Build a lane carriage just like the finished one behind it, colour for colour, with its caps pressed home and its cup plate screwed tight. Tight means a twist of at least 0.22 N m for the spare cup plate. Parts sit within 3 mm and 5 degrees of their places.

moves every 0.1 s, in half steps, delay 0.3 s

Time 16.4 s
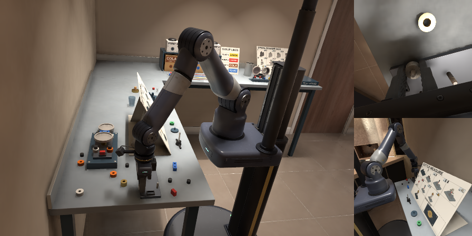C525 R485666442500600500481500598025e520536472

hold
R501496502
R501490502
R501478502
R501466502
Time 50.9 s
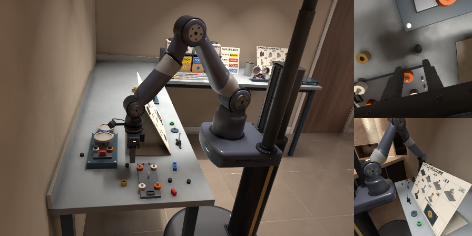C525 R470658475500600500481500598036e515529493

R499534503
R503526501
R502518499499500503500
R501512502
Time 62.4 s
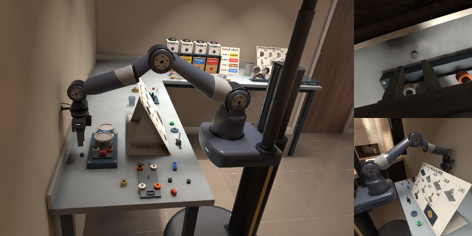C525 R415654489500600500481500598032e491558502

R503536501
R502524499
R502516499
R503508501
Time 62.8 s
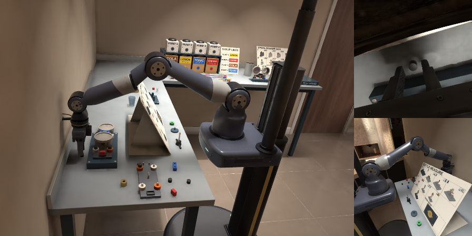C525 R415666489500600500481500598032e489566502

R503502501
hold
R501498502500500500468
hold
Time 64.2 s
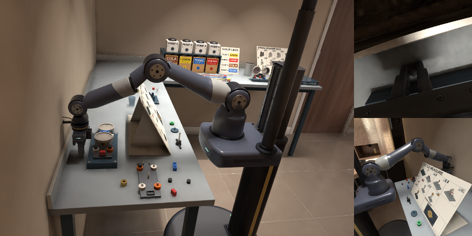C525 R415668489500600500481500598015e488567502

R510428492
R518428480
R533452462
R547480444
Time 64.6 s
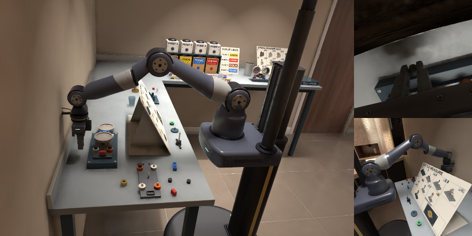C525 R415657489500600500481500598015e490561502

R555496437
R560500437
R564504444
R568506447
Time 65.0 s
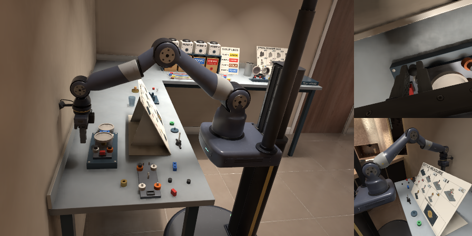C525 R422647481500600500481500598015e496551498

R572506454
R574506459
R576508463
R577508465
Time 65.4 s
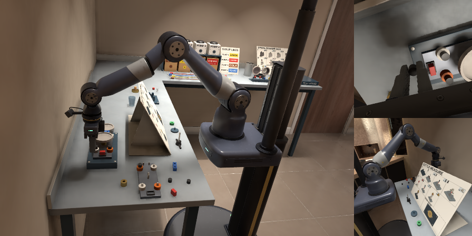C525 R435647468500600500481500598015e503543492

R578508464
R578508462
R574508464
R574508464
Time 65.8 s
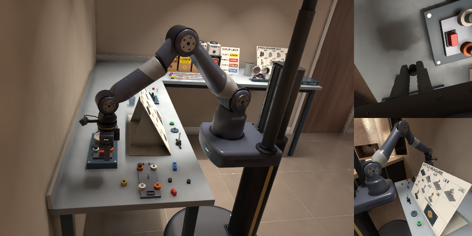C525 R450649460500600500481500598015e510536487

R571506467
R566506471
R559506474
R551508477
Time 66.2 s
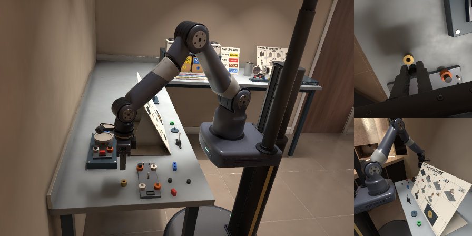C525 R468652450500600500481500598015e518532482

R541512483
R533514486
R521518492
R511520496
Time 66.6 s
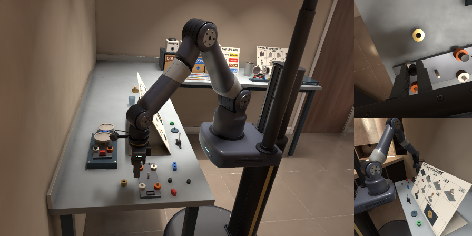C525 R480653444500600500481500598015e524530477

R504516500
R501508502
hold
hold
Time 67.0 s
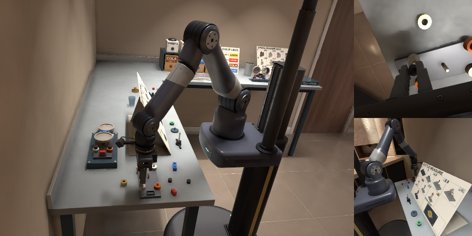C525 R486658441500600500481500598015e524531474

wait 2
R501500504
R501502504
R500502504
R500502504
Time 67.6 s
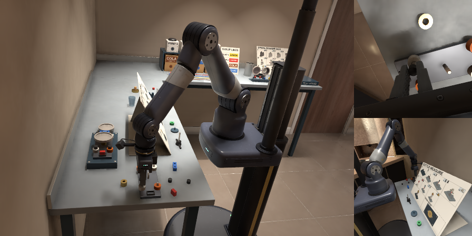C525 R486659441500600500481500598015e524532474

R501502504
R501502504
R501502502
R501504502
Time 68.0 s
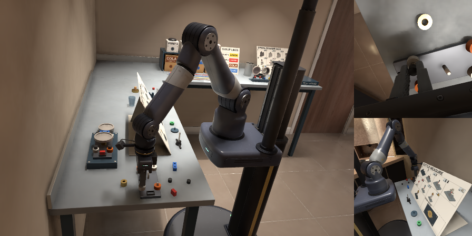C525 R486660442500600500481500598015e523532474

hold
R501502502
R501502502
R501502502
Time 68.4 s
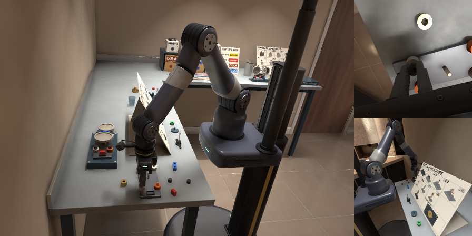C525 R486661442500600500481500598015e523533473

R501502502
R501504502
R501504502
R501502502
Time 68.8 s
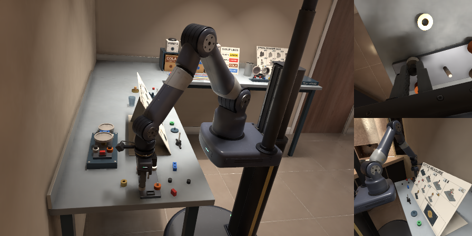C525 R486662442500600500481500598015e522533473

R501502502
R501504502
R501506502
R501508502
hold
R501510502
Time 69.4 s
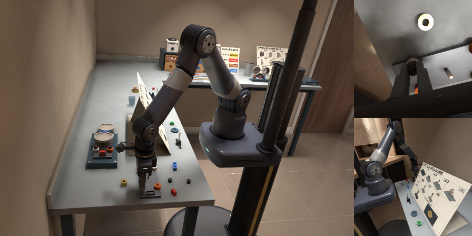C525 R485662442500600500481500598015e522534473

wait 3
R501508502
R501506502
R501504502
R501500502
hold
R501498502
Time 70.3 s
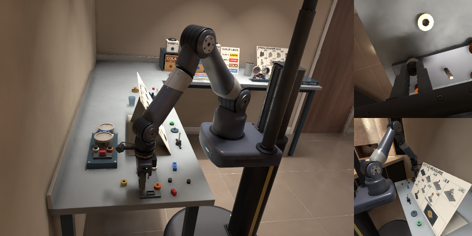C525 R485663442500600500481500598015e522534473

hold
hold
hold
hold
hold
R501496502
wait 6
R501494502500500500517
hold
hold
hold
hold
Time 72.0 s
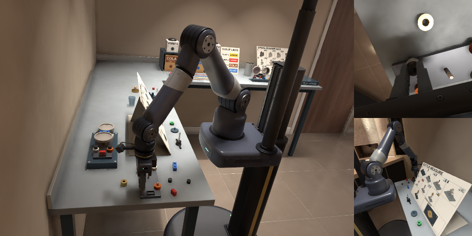C525 R485663442500600500481500598016e522534473

hold
R503498501
R503492501
R501482504
R500472504
R501470502
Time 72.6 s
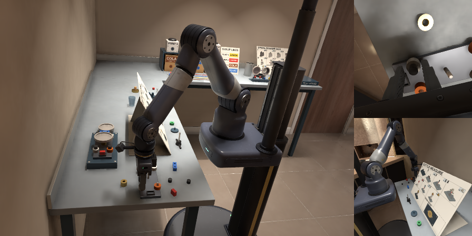C525 R485662442500600500481500598032e522534473

R501476502
R501484502
hold
hold
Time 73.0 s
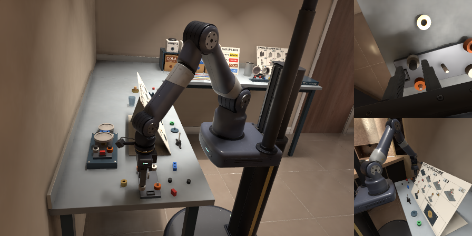C525 R485657442500600500481500598032e524531475

hold
R508498505
R518498508
R535498515
R550496520
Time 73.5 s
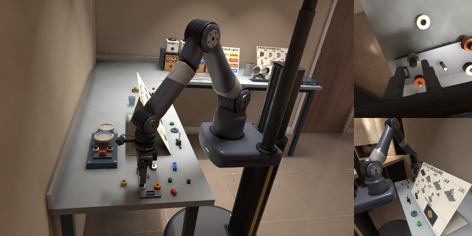C525 R485655442500600500481500598032e525530475

R566496527
R576498531
R580498532
R583496533
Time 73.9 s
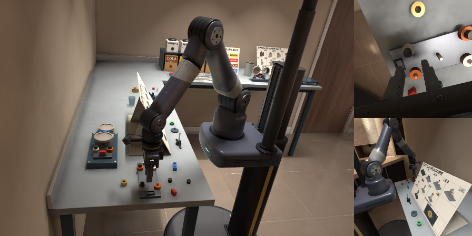C525 R493655444500600500481500598032e528527476

R583496533
R581498534
R574504532
R566512529
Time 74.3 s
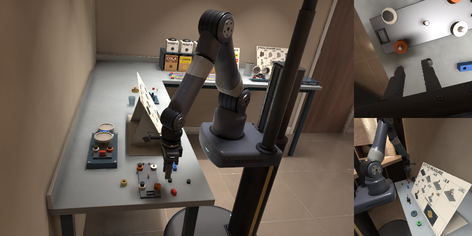C525 R510655451500600500481500598032e537521479

R549528522
R531540514
R515544507
R506542504
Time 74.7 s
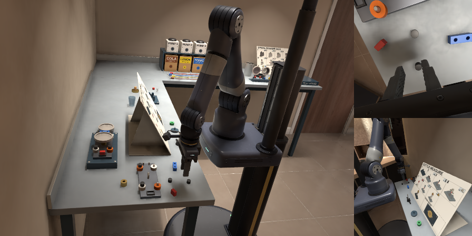C525 R524655457499600500481500598032e544517479

R501534502
R501526502
R501516502
R499508503
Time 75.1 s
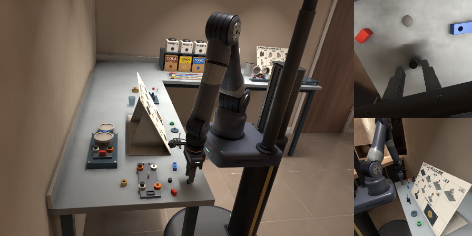C525 R531664459500600500481500598032e540523471

R499504503
hold
hold
R501500502500500500468
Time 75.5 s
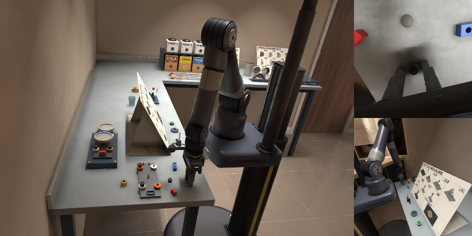C525 R530669459500600500481500598032e537527468

hold
hold
hold
hold
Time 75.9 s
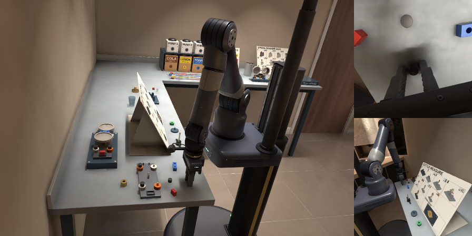C525 R530669459500600500481500598022e537527468

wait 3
R499492503
R499484503
R499472503
R499460503
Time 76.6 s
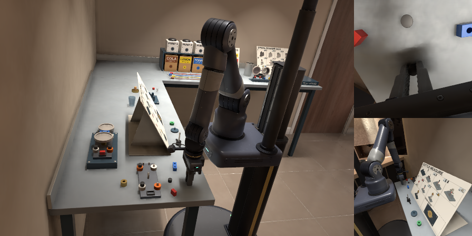C525 R530669459500600500481500598015e537527468

R490446497
R477442489
R451462478
R430486466
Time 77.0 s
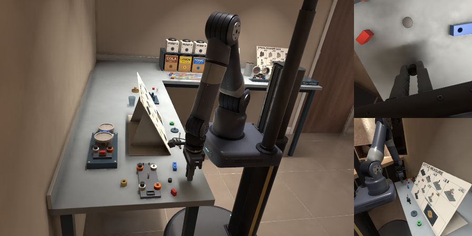C525 R530662459500600500481500598015e540522473

R425498464500500500500
R431498468
R438498472
R445500473
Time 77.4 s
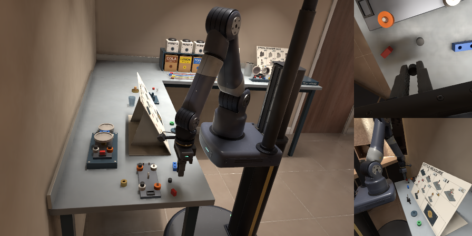C525 R518656453500600500481500598015e541519479

R454502479
R460504485
R472510489
R485516495
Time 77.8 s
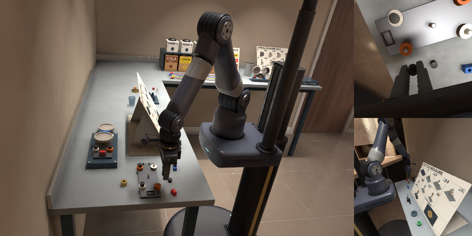C525 R505656447500600500481500598015e535523477

R495514498
R498508501
R501502502
hold
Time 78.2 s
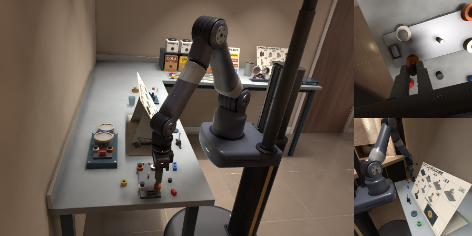C525 R500658444500600500481500598015e531526475

hold
R501500502
hold
R503502503
R503502503
R503504503
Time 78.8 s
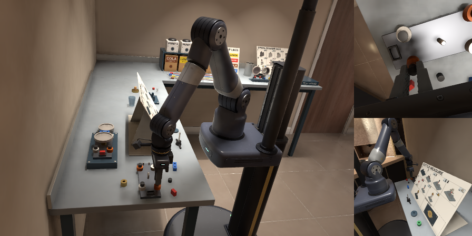C525 R499659444500600500481500598015e530527474

hold
R501504502
R501504502
R501504502
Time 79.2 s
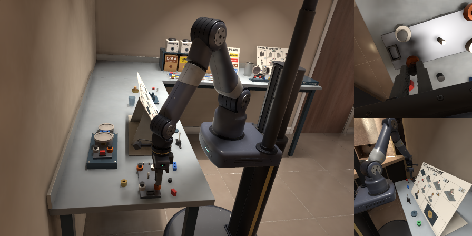C525 R500660444500600500481500598015e530528474

R501502502
R501502502
R501502502
R501504502
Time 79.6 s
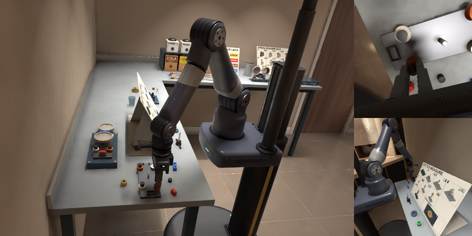C525 R500661444500600500481500598015e529528473

hold
R501502502
R501502502
R501504502
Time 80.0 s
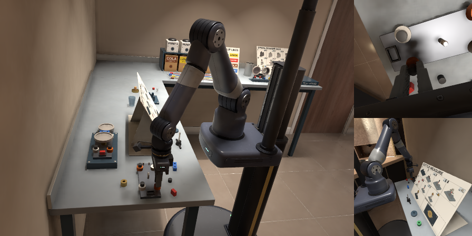C525 R500662444500600500481500598015e529529473

R501504502
hold
R501506502
R501508504
R501510504
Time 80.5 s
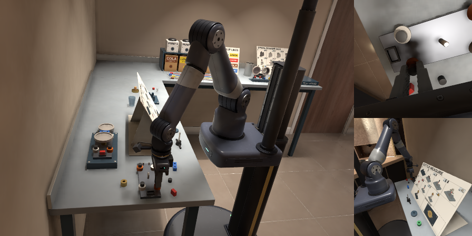C525 R500663444500600500481500598015e528529472

R501510504
R501512504
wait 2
R503508503
R503504503
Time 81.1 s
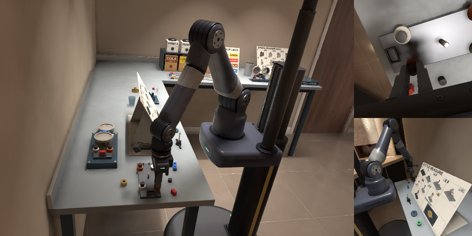C525 R500663444500600500481500598015e528530472

R503500503
R503498503
R501496502
R501494502
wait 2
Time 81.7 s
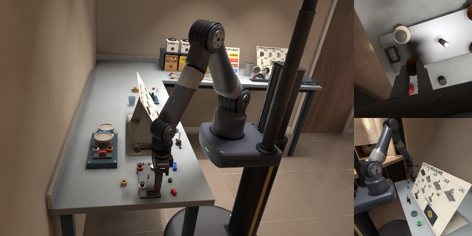C525 R500663444500600500481500598015e528529472

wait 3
R501498502
R501496502
R501492502
R501488502
R501486502
R501488502
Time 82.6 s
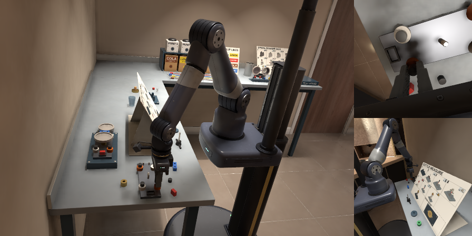C525 R500662444500600500481500598015e529529473

R501492502
R501494502
hold
hold
